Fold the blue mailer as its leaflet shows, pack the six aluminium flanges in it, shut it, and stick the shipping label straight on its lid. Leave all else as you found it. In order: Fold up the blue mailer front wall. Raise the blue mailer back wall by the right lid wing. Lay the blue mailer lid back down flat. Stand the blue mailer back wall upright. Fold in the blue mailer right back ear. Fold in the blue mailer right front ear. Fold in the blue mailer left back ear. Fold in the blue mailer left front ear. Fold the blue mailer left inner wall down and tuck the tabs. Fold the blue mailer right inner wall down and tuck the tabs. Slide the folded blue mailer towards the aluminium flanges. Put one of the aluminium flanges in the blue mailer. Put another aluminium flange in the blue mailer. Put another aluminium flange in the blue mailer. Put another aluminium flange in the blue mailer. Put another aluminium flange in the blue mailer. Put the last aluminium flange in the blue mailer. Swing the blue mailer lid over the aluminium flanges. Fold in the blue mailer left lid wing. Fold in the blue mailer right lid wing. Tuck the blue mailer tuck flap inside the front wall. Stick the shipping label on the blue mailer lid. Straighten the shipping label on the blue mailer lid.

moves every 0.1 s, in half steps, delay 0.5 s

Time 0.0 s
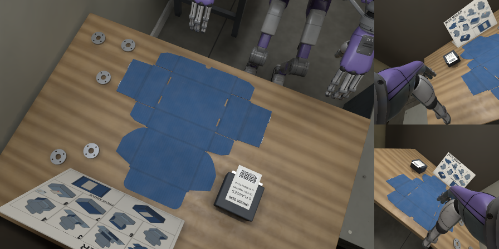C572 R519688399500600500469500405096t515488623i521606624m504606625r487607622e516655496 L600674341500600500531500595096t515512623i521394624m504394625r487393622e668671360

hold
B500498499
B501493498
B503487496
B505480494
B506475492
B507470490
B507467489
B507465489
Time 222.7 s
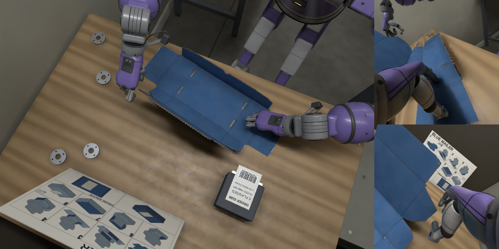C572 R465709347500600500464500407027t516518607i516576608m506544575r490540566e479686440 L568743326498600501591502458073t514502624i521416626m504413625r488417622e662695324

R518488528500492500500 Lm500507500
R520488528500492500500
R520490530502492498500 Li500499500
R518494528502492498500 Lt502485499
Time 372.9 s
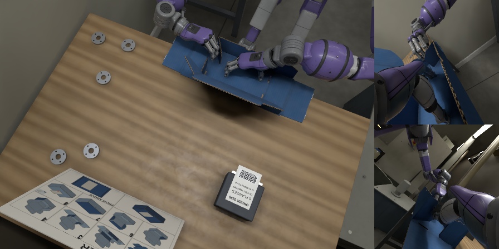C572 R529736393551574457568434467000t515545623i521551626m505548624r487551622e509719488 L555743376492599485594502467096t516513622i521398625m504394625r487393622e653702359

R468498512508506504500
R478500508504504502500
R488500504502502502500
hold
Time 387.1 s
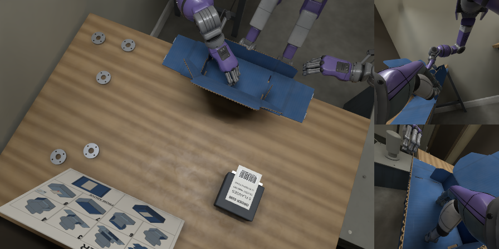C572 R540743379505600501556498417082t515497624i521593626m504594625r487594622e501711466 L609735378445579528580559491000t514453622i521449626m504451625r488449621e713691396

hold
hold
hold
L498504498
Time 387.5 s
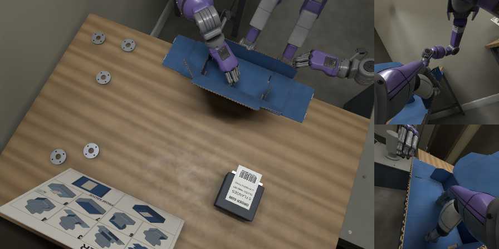C572 R540743379505600501556498417082t515497624i521593626m504594625r487594622e501711466 L602737384446579529578560483000t514453622i521449626m504451625r488449621e710697394

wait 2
L498500496
L496502490498498502500
L492504482494494504500
L484504474490490506500
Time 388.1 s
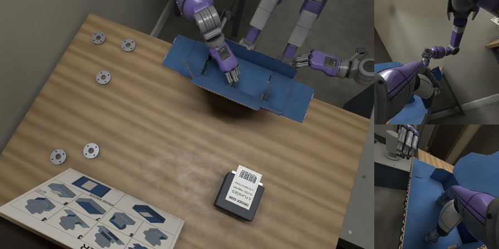C572 R540743379505600501556498417082t515497624i521593626m504594625r487594622e501711466 L602737383446579529578560484000t514453622i521449626m504451625r488449621e710697394

L478502466488488506500
L472502462486490508500e484522496
L466504462484492508500
L458504464484496506500
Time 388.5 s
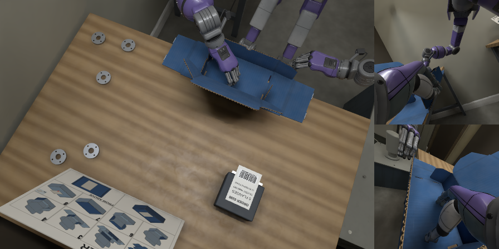C572 R540743379505600501556498417082t515497624i521593626m504594625r487594622e501711466 L602737382444578528578561484000t514453622i521449626m504451625r488449621e710697394

L450504468486502506500
L444498474488506506500
L444492484490510504500
L448494496492512504500
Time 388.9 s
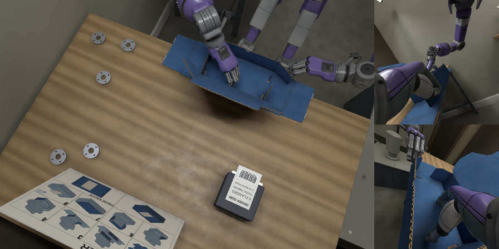C572 R540743379505600501556498417082t515497624i521593626m504594625r487594622e501711466 L597737375439577516576563483000t514453622i521449626m504451625r488450621e707702395

L458500506496510504500
Rt500504501 L468502512500508502500
L478500510
L488500506502502500500
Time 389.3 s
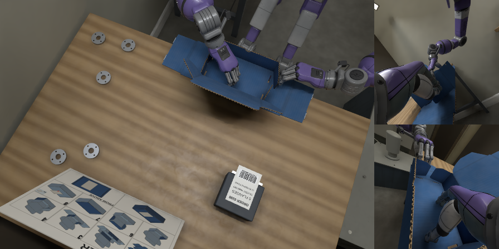C572 R540743379505600501556498417082t515497624i521593626m504594625r487594622e501711466 L586737368435576510572565475000t514453622i521449626m504451625r488450621e699710391

Rt500506501i500499500
Rt500508501i500498500m500499500 L498502500
Rt500509501i500497500
hold
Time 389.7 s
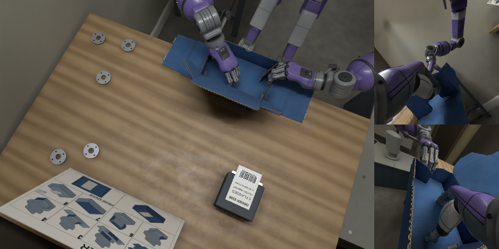C572 R540743379505600501556498417082t515497624i521593626m504594625r487594622e501711466 L578737370435575513569565469000t514453622i521449626m504451625r488450621e691715387

Rt500507500
Rt500505500i500501500 L506500496
Rt500504501i500502500m500499501 L520500492502498502500e518490504
L540500486506496502500
Rt500504501i500502500m500500501 L560498482508494502500
L572496479510494502500
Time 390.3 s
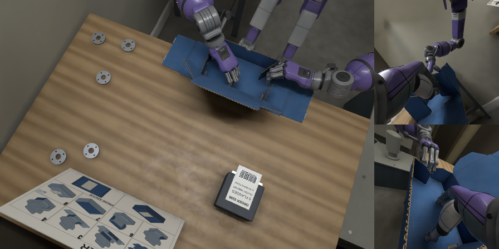C572 R540743379505600501556498417080t515498624i521591626m504594625r487594622e501711466 L577737371435574513569566469000t514453622i521449626m504451625r488450621e689716386

Rt500505500 L576496477510494500500
Rt500506500i500499500 L572498477510494500500
Rt500506501 L562498478508494502500e532472520
Rt500505501 L548498484506496502500
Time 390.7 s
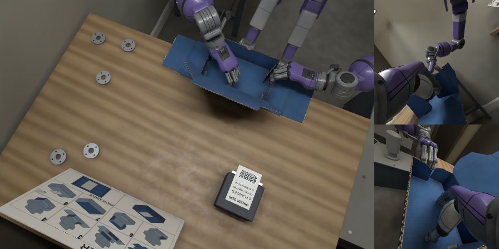C572 R540743379505600501556498417081t515497624i521592626m504594625r487594622e501711466 L582737369434574514568567471000t514453622i521449626m504451625r488450621e693714388

Rt500504501i500501500 L534500488504498500500
L520502492
L508502496502500500500
Rt500503501
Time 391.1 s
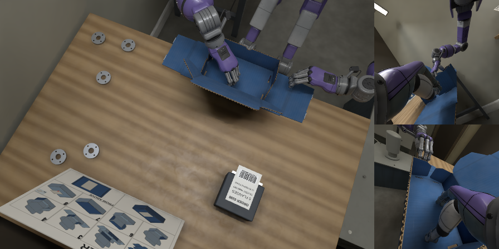C572 R540743379505600501556498417081t515497624i521593626m504594625r487594622e501711466 L600735364432572516569570480000t514453622i521449626m504451625r488450621e704707395

hold
L498500498
Rt500505500 L512502500t504480489i498516492m500506496r500499500
Rt500507501i500498500m500499500 L534504502502502504500t503491496i499508496m500501498r500497500e508508526
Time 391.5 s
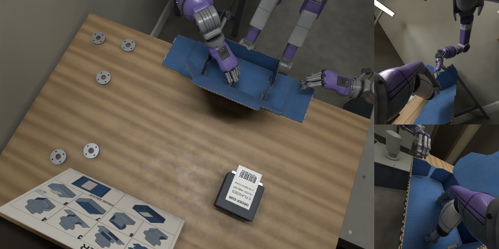C572 R540743379505600501556498417081t515497624i521593626m504594625r487594622e501711466 L606735362431571516569571482000t514453622i521449626m504451625r488450621e706705396

Rt500508501 L558510506504504510500t502506501i500494500m500494500r500494500
Rt500507501i500499500 L578518509506506516500t501515503i500490501m500489502r500492500e502530554
Rt500505501m500499501 L582526511506506516500t501511503i499495500m500493501r500495500e494536552
Ri500501500 L572534511506506516500t500513502i499492500m500490501r500492500
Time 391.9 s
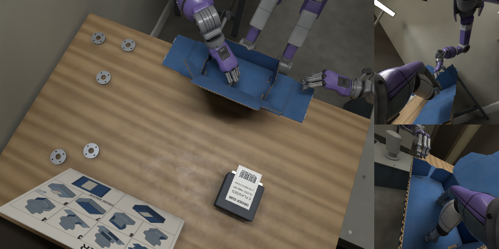C572 R540743379505600501556498417081t515497624i521593626m504594625r487594622e501711466 L607735362431571517568571483000t514453622i521449626m504451625r488450621e706705397

Rt500504501m500500501 L556538506506508518500t500505501i499497500m501496500r500496500
Ri500501500 L538540502506508518500t500509500i500492500m500492500r500492500
Ri500501500 L522548500504502516500t500503500i500498500m500498500r500497500
Rt500505500 L504558498504492514500t500507500i500493500m500493500r500493500
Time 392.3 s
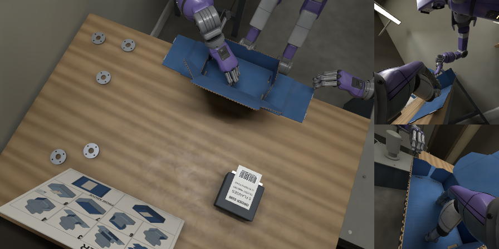C572 R540743379505600501556498417081t515497624i521592626m504594625r487594622e501711466 L620737364426564520562577483003t515461623i522442626m504443625r488443621e708708405

Rt500507500i500499500m500499500 L490562496504484512500t500502500i500498500m500498500r500498500
Rt500508501i500498500 L482564496504480512500t500507500i500493500m500493500r500493500
Rt500507501i500499500 L472550496502482508500t500503500i500498500m500498500r500498500
Rt500505501m500499501 L462534498500486504500t500508500i500493500m500493500r500493500
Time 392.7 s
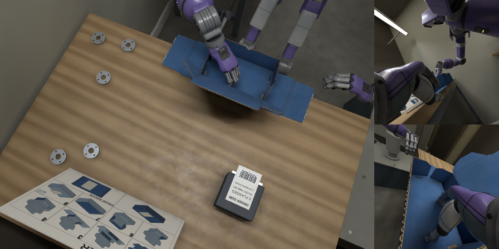C572 R540743379505600501556498417081t515497624i521593626m504594625r487594622e501711466 L631745366419553525550585484020t515471625i521436626m504436625r488435621e704714409

Ri500501500 L460518500500492502500t500502500i500498500m500498500r500498500
Rt500504501 L464508500500494502500t500507500i500493500m500493500r500493500
Ri500501500 L474502500t500509500i500491500m500491500r500491500
Ri500501500 L488500500
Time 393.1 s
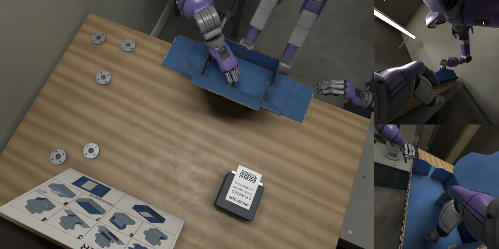C572 R540743379505600501556498417081t515497624i521592626m504594625r487594622e501711466 L628758365411543516543590492032t515477625i521430626m504429625r488429621e694725413

Rt500504501 L496500500m500494500
hold
hold
Rt500506501i500499500 L498488500500502500500
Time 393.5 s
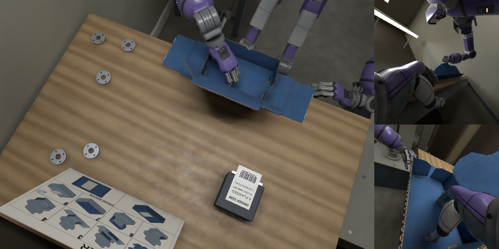C572 R540743379505600501556498417081t515497624i521592626m504594625r487594622e501711466 L621760365410542511541591494042t515482625i521424626m504424626r487424621e691728415

Rt500508501i500498500 L496472498500506498500
Rm500499500 L496454496498510498500
L496444496498510498500r500499500
Rt500507501 L496438494498510494500e528474484
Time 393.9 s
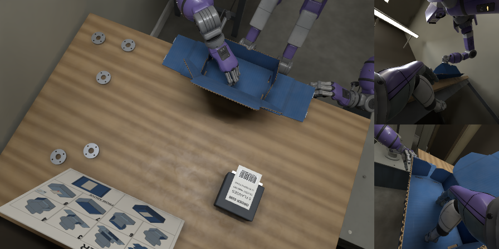C572 R540743379505600501556498417081t515497624i521593626m504594625r487594622e501711466 L620760365410542511541591494056t515489625i521418626m504417625r487417621e690728415

Rt500506501i500501500 L492440494500510492500t500502500i500498500m500498500r500499500
Rt500505501m500499501 L480442488498510490500r500499500
Rt500504501i500502500 L470442484498510488500t500502500i500497500m500496500r500498500
Ri500501500 L464448482498508488500m500496499e510476458
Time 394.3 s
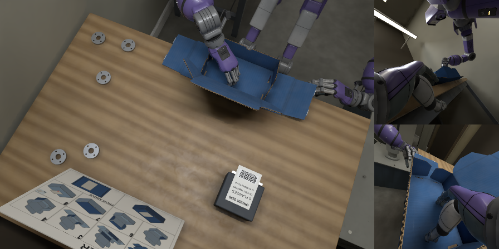C572 R540743379505600501556498417080t515497624i521591626m504594625r487594622e501711466 L620753365411543515542590491056t515489625i521418626m504417625r487417621e692727414

Rt500506500i500499500 L460450482498508488500t500503500i500497500m500494499r500496500
Rt500510500i500497500m500499500 L454456482496508488500r500497500
Rt500511501i500497500m500498500 L450458482496510488500t500504500i500497500m500494500r500497500
Rt500509501i500499500m500498500 L446462484496510488500i500497500m499495500r500498500
